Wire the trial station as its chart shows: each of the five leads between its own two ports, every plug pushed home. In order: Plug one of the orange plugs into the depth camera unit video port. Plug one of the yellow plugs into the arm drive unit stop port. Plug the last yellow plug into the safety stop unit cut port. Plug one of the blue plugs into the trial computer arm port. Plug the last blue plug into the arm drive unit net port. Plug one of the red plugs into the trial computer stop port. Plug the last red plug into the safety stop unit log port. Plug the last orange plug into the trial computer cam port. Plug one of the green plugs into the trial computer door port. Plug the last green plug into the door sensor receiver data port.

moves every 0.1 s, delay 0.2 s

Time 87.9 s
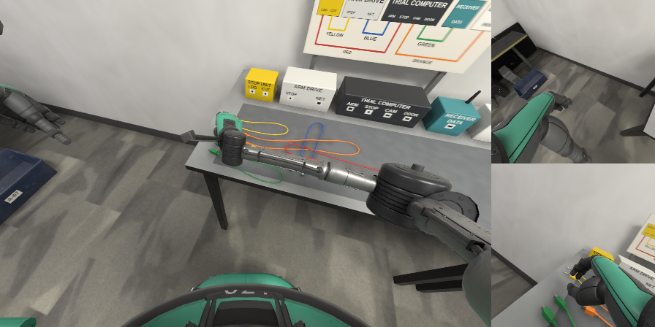C553 R480611364470587539507461592019t517549621i521583625m504583626r490540567l479539561e569575288 L403571329533594504569479431096t515512623i521394624m504394625r487393622l472396602e371529226 E500549

B520469492
B514479495
B507490498
hold
hold
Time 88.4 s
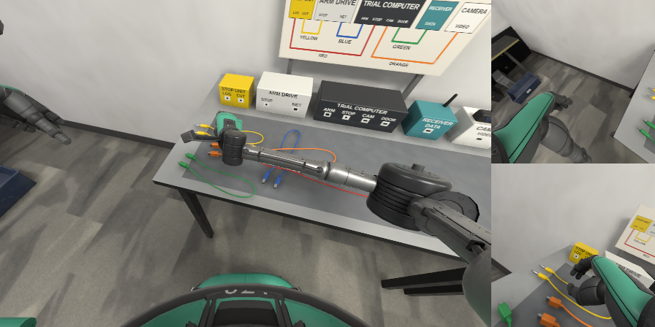C553 R479611364470587539507461592019t517549621i521583625m504583626r490540567l479539561e571575289 L402571329532595504569479431096t515512623i521394624m504394625r487393622l472396602e372529228 E500549

hold
hold
hold
hold
hold
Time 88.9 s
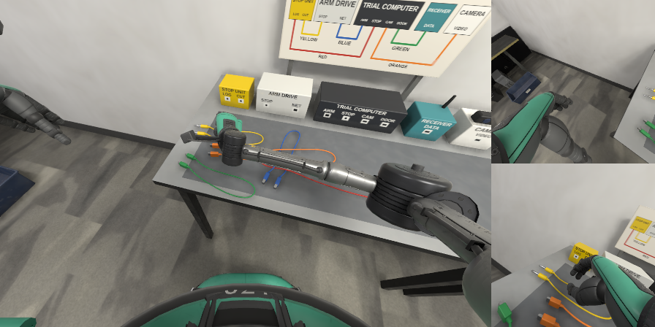C553 R480611364470587539507461592019t517549621i521583625m504583626r490540567l479539561e572575290 L403571329533594504569479431096t515512623i521394624m504394625r487393622l472396602e374529229 E500549

R501510498
R503521498500499500500
R504523498
R503518498500499500500
R502513499
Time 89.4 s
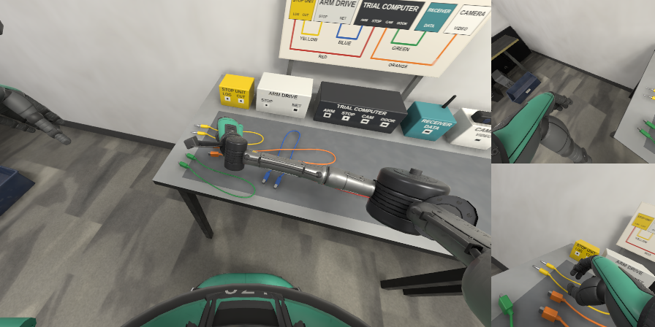C553 R480617364470587539506461592019t517549621i521583625m504583626r490540567l479539561e573576289 L403572329533594504569479431096t515512623i521394624m504394625r487393622l472396602e374529229 E500549

R502510499
R501505499
hold
hold
hold
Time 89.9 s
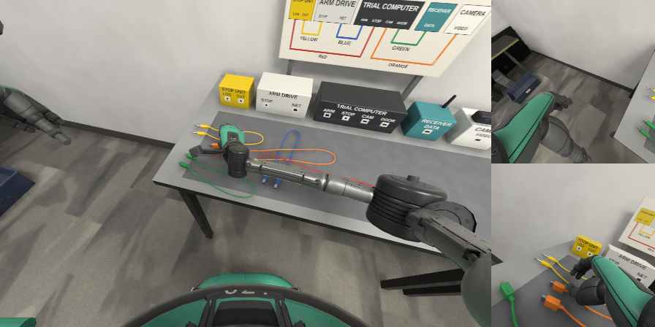C553 R481622363470587539506461592019t517549621i521583625m504583626r490540567l479539561e573579287 L403571329533594504569479431096t515512623i521394624m504394625r487393622l472396602e374529229 E500549

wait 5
R497505500
R493510499e492501501
R491513498
R491512499
R495511499
R498509499
